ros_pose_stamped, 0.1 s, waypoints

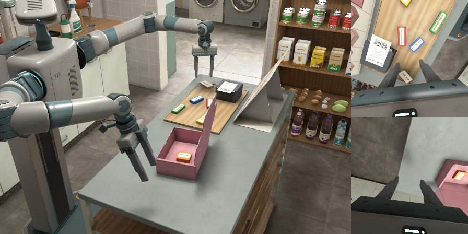R 629 -312 181, 35 0 -94, -2 100 0, 75. L 596 564 140, 0 0 -100, -91 -41 0, 69. Base. Camera 1033 -1204 992, -28 81 -52, 95 31 -1
right_pose: {position: {x: 0.6289, y: -0.3122, z: 0.1810}, orientation: {x: -0.012, y: 0.984, z: 0.000, w: 0.177}}
right_gripper: {position: 0.0750}
left_pose: {position: {x: 0.5956, y: 0.5637, z: 0.1396}, orientation: {x: 0.839, y: -0.544, z: -0.001, w: 0.001}}
left_gripper: {position: 0.0689}
base: {forward: 0.0000, left: 0.0000, turn_left: 0.000}

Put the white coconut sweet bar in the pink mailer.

right_pose: {position: {x: 0.6291, y: -0.3129, z: 0.1809}, orientation: {x: -0.012, y: 0.984, z: 0.000, w: 0.177}}
left_pose: {position: {x: 0.5866, y: 0.6474, z: 0.1322}, orientation: {x: 0.924, y: -0.382, z: 0.001, w: -0.002}}
base: {forward: -0.0002, left: -0.0001, turn_left: 0.000}
